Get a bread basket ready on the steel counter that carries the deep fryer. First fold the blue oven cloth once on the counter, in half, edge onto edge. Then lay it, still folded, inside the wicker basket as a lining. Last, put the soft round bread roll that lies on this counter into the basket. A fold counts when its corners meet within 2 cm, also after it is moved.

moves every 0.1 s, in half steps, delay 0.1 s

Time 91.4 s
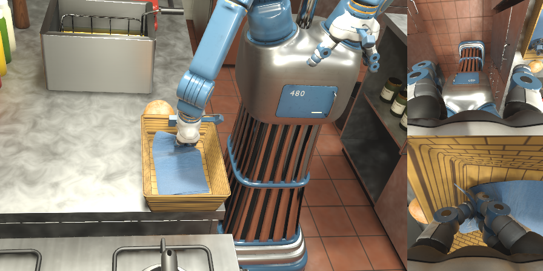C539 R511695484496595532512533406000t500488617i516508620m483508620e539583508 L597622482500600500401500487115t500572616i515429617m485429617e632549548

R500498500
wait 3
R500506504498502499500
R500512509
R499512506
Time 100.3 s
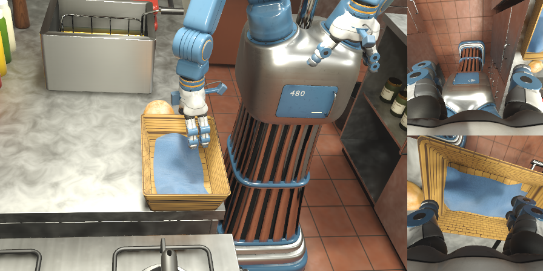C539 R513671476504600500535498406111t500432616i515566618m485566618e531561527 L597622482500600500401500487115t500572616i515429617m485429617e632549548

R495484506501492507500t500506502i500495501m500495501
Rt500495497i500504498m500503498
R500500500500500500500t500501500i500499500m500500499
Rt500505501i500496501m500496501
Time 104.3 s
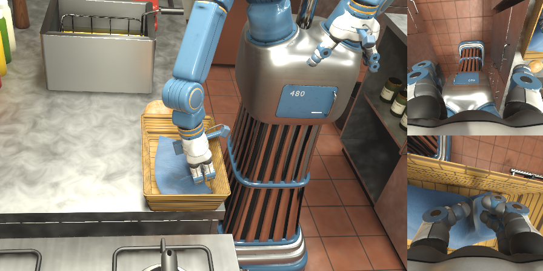C539 R522690454528596496524489404026t500475614i515524616m485524616e526585512 L597622482500600500401500487115t500572616i515429617m485429617e632549548

R475430530502488525500t500477501i500523501m500523501
R471430535502486529500t500481500i500520500m500519500
R471434533503488528500m500514500
R477448527502490523500
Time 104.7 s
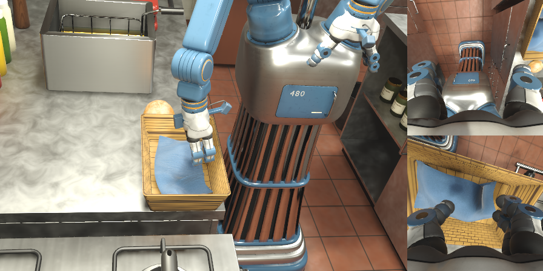C539 R516675460510599498534495406073t500451616i515547618m485547618e532570518 L597622482500600500401500487115t500572616i515429617m485429617e632549548

R483466517501494516500
R492484507501496507500
R498494504
R499498502502500501500
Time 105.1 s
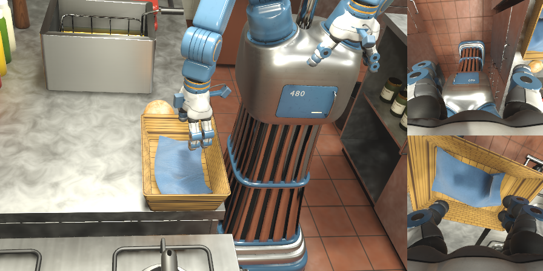C539 R513668463500600499538499408083t500446616i515552618m485552618e535566521 L597622482500600500401500487115t500572616i515429617m485429617e632549548

hold
hold
R494500517500492500500t500497500i500503500m500503500
R486500535500482500500t500491500i500509500m500509500
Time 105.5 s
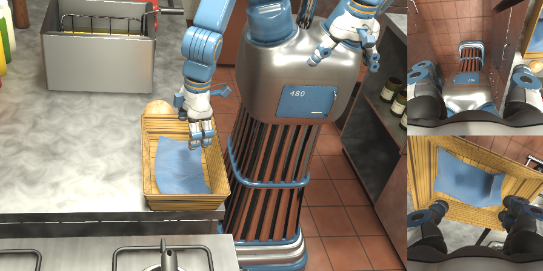C539 R513668464500600500539500408084t500446616i515552617m485552618e534566521 L597622482500600500401500487115t500572616i515429617m485429617e632549548

R476500562500470500500t500487500i500513500m500513500
R468500582500460500500
R462498595500454500500
R461498599500452500500
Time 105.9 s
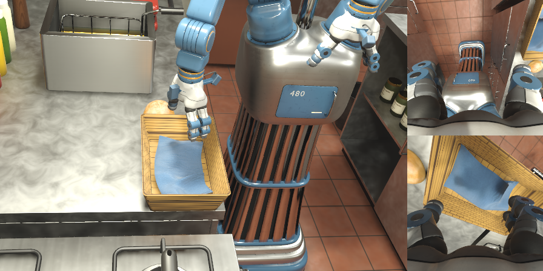C539 R507669478500600500561500420107t500434616i515564618m485564618e528559531 L597622482500600500401500487115t500572616i515429617m485429617e632549548

R460500600500450500500
R460500600500450500500
R460498600501450498500
R459500598501452498500
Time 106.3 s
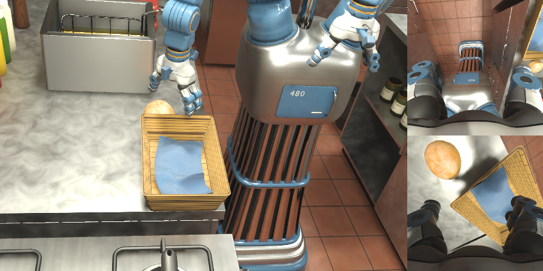C539 R499668500500600500586500449110t500433616i515565618m485565618e521553545 L597622482500600500401500487115t500572616i515429617m485429617e632549548

R462510591500456500500
R470520574500462500500
R482530543502478501500
R493538515
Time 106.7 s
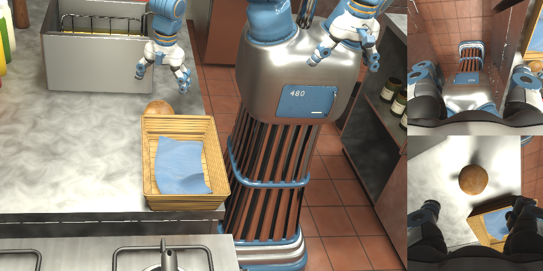C539 R491671518501600500597499477110t500433616i515565618m485565618e517553552 L597622482500600500401500487115t500572616i515429617m485429617e632549548

R501526503
R500508500500500500500
hold
hold
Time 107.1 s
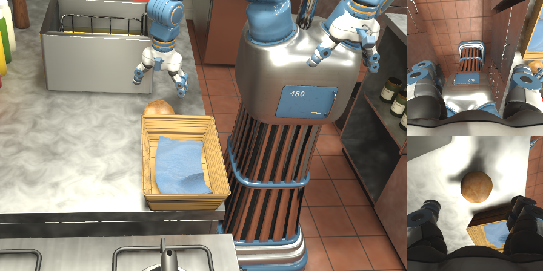C539 R491676519500600500598500478110t500433616i515565618m485565618e515555550 L597623482500600500401500487115t500572616i515429617m485429617e632549548

R502516501
R503536499
R503554499
R500562500
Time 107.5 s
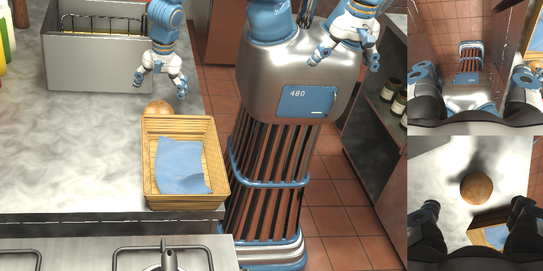C539 R491681519500600500598500478110t500433616i515565618m485565618e513559545 L597622482500600500401500487115t500572616i515429617m485429617e632549548

R502554501
R500542500
R500538500
R502536501
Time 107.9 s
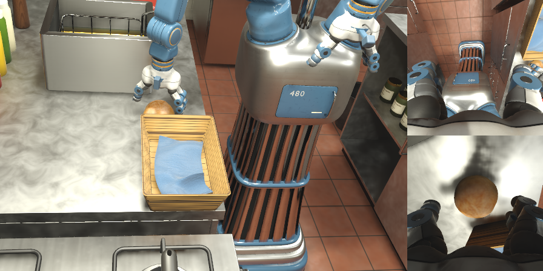C539 R491692519500600501598500478110t500433616i515565618m485565618e509567539 L597622482500600500401500487115t500572616i515429617m485429617e632549548

R499534502
R499528502
R500516500
hold
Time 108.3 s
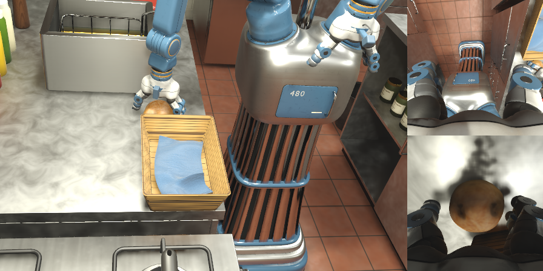C539 R492699519500600501598500478110t500433616i515565618m485565618e507571536 L597622482500600500401500487115t500572616i515429617m485429617e632549548

R500500500
Rt500503500i500498500m500498500
Rt500508500i500492500m500493500
Rt500512500i500489500m500489500
Rt500511500i500489500m500489500
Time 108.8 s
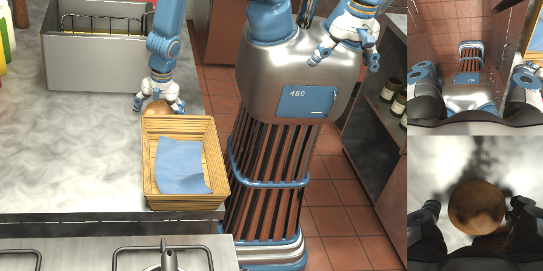C539 R491700519500600500598500478102t500437616i515561618m485561618e507572536 L597622482500600500401500487115t500572616i515429617m485429617e632549548

Rt500511500i500489500m500490500
Rt500510500i500490500m500490500
Rt500502500i500499500m500499500
Rt500502500i500499500m500499500
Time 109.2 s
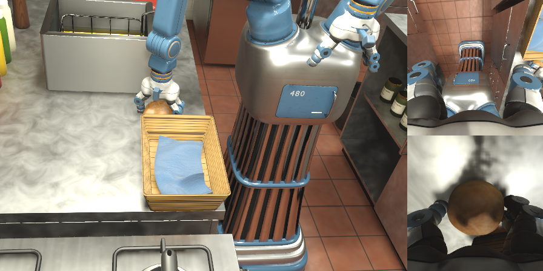C539 R491700519500600500598500478079t500449616i515550618m485550618e507572536 L597622482500600500401500487115t500572616i515429617m485429617e632549548

Rt500502500i500498500m500499500
hold
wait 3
R500480500m500498500
R501456498t500502500
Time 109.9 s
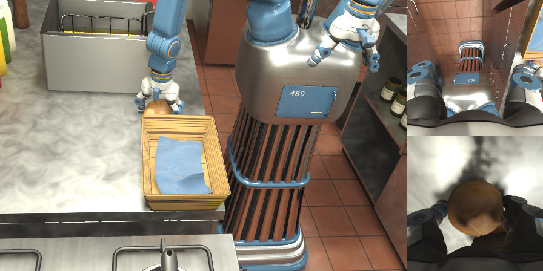C539 R491698519500600500598500478077t500450616i515549618m485550618e507570537 L597623482500600500401500487115t500572616i515429617m485429617e632549548

R502434496e528450524
R503422495i500498500
R503418488
R505422480
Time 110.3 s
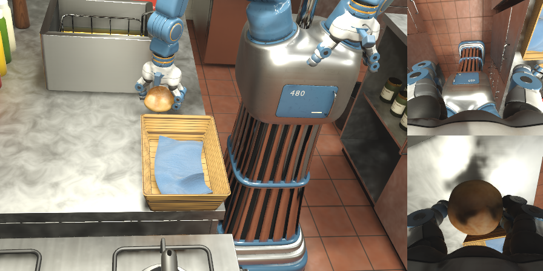C539 R492682517500600500598500478075t500451616i515549618m485549618e514559544 L597622482500600500401500487115t500572616i515429617m485429617e632549548

R517436455500504500500t500502500m500498500
R526456426500508500500i500498500
R533478405500508500500
R538494394500508500500
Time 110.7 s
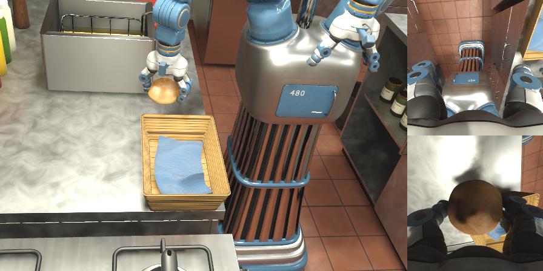C539 R497672502500600500596500474074t500452616i515548618m485548618e520556542 L597622482500600500401500487115t500572616i515429617m485429617e632549548

R540500391500510500500
R542500391500510500500t500502500i500498500
R540504395500510500500
R535510406500508500500
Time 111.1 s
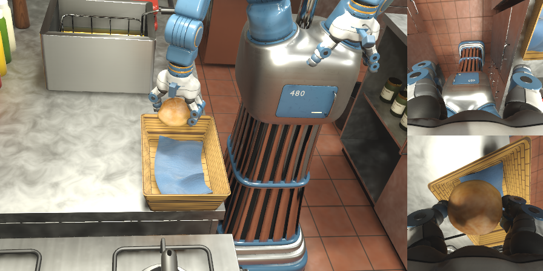C539 R506673479500600501594500466073t500452616i515548618m485548618e525563529 L597622482500600500401500487115t500572616i515429617m485429617e632549548

R522524444498504499500m500498500
R507536481
R500526500
R499508502i500498500
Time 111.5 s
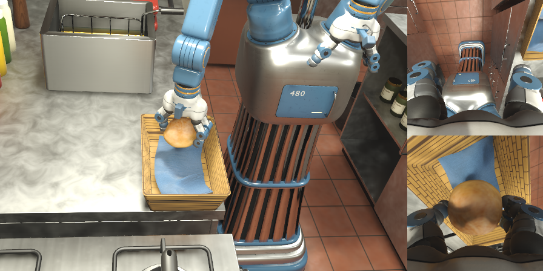C539 R508678471500600500594500465072t500452616i515547618m485547618e526569522 L597622482500600500401500487115t500572616i515429617m485429617e632549548

hold
Rt500502500
R499502502
R499516502
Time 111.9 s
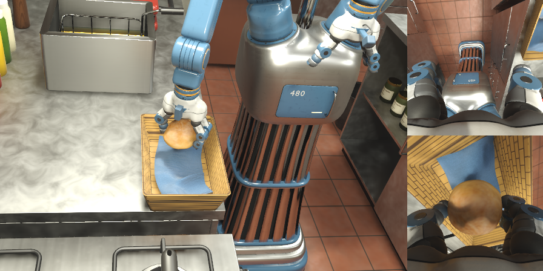C539 R508679471500600500594500465071t500453616i515547618m485547618e526569522 L597623482500600500401500487115t500572616i515429617m485429617e632549548

R502534501m500498499
R503552499i500498499
R501560498e503540470
R500554500t500502500i500498500e503536475
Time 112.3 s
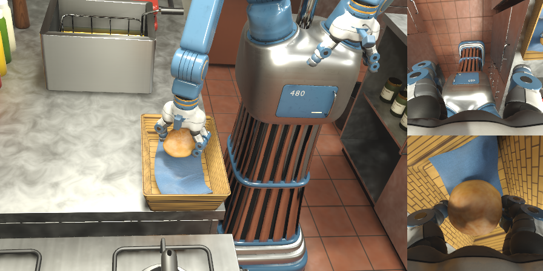C539 R508689471500600500594500465070t500453616i515546617m485546617e526575517 L597623482500600500401500487115t500572616i515429617m485429617e632549548

R502540501m500499500
R501530503
R499524502
R500514500t500497500i500503500m500503501
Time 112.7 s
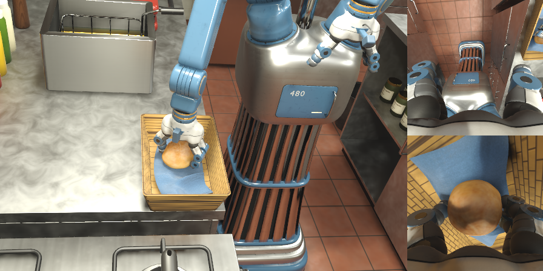C539 R509697471500600500594500465069t500454616i515546618m485546617e525581515 L597622482500600500401500487115t500572616i515429617m485429617e632549548

R500504500t500490500i500510500m500510501
Rt500485500i500514500m500514500
Rt500486499i500513499m500513499
Rt500491499i500509499m500508499
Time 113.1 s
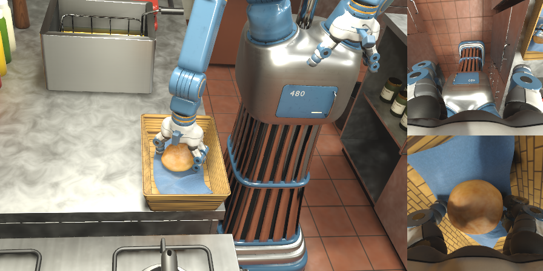C539 R509697471500600500594500465092t500442617i515557618m485557618e525581514 L597622482500600500401500487115t500572616i515429617m485429617e632549548

hold
Ri500502500m500502500
hold
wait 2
R500480500
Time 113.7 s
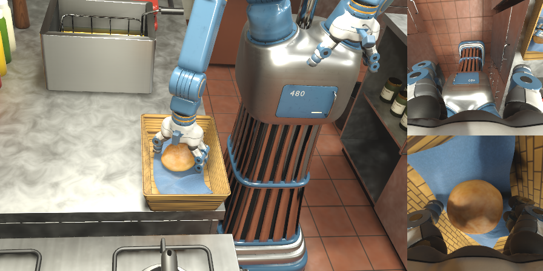C539 R509697471500600500594500465101t500438616i515561617m485561617e525581514 L597622482500600500401500487115t500572616i515429617m485429617e632549548

R500460500
R500442500
R501430503
R501414503
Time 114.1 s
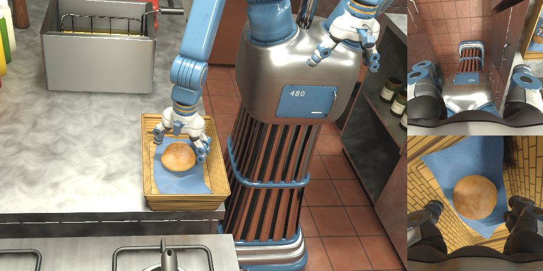C539 R509686471500600500594500465101t500438616i515561617m485561617e526573519 L597622482500600500401500487115t500572616i515429617m485429617e632549548

R506402505t500497500i500503500m500502500
R521398516t500492500i500508500m500508500
R538398527i500508500m500509500
R549404532i500506500
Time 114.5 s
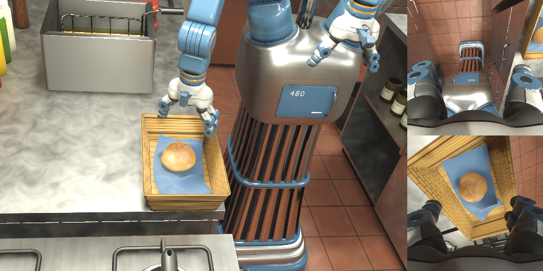C539 R513664474500600500594500465113t500432616i515567617m485567617e530559530 L597623482500600500401500487115t500572616i515429617m485429617e632549548

R551414533i500503500
R540434528t500498500
R526456519
R514480509
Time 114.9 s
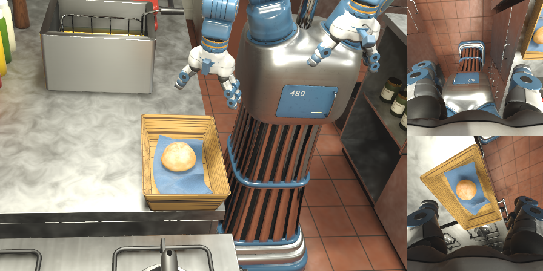C539 R522649480500600500594500465115t500428616i515571617m485571617e533550542 L597622482500600500401500487115t500572616i515429617m485429617e632549548

hold
R500500500
hold
R500500500500502500500
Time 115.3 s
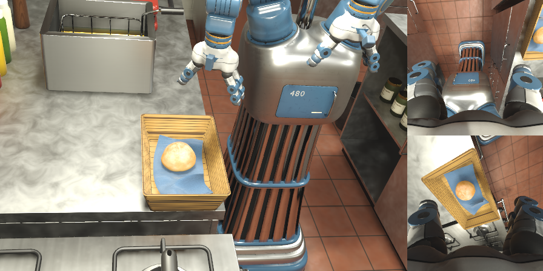C539 R523648480500600500594500465115t500428616i515571617m485571617e533549542 L597623482500600500401500487115t500572616i515429617m485429617e632549548

R502502490500506500500
R506504478500514500500
R509506462500524500500
R510508450500532500500
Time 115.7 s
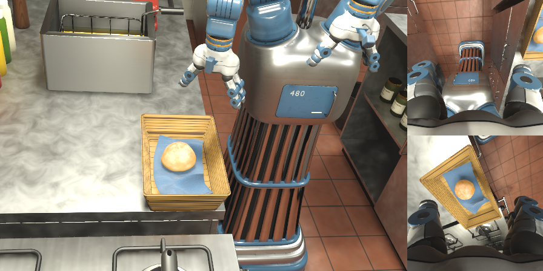C539 R524649475500600500589500455115t500428616i515571617m485571617e534551538 L597622482500600500401500487115t500572616i515429617m485429617e632549548

R513512444500536500500
R514512442500536500500
R513512440500536500500
R513512440500538500500
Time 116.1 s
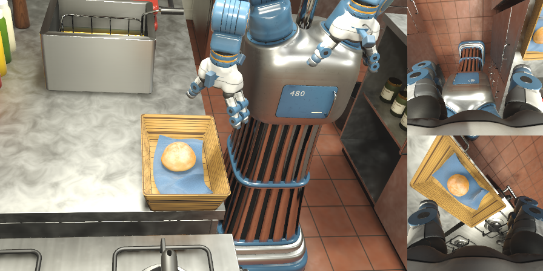C539 R526652462500600501574500432115t500428616i515571617m485571617e538558527 L597622482500600500401500487115t500572616i515429617m485429617e632549548

R514512441500538500500
R514510442500538500500
R513510444497536501500
R512510446497534501500e527538462
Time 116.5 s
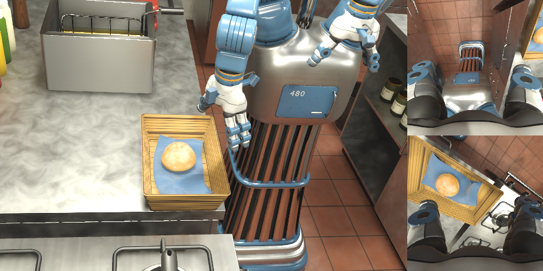C539 R529655449500600500551500414115t500428616i515571617m485571617e543566517 L597623482500600500401500487115t500572616i515429617m485429617e632549548

R510508459500526500500
R506506472500518500500
R501502487
hold
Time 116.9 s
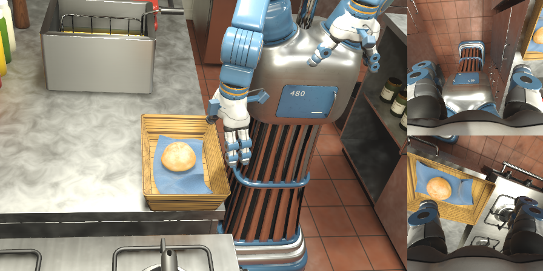C539 R531656442500600500538500408115t500428616i515571617m485571617e546572512 L597623482500600500401500487115t500572616i515429617m485429617e632549548

hold
hold
hold
hold
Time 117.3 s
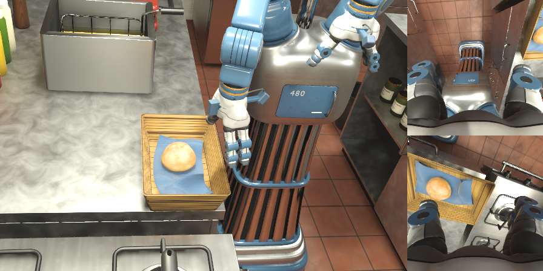C539 R531656442500600500538500408115t500428616i515571617m485571617e546572512 L597623482500600500401500487115t500572616i515429617m485429617e632549548

hold
hold
hold
hold
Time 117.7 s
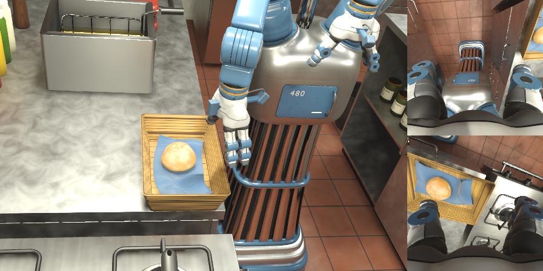C539 R531656442500600500538500408115t500428616i515571617m485571617e546572512 L597622482500600500401500487115t500572616i515429617m485429617e632549548

hold
hold
hold
hold
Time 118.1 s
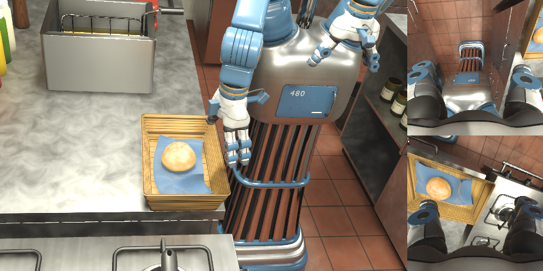C539 R531656442500600500538500408115t500428616i515571617m485571617e546572512 L597623482500600500401500487115t500572616i515429617m485429617e632549548

done
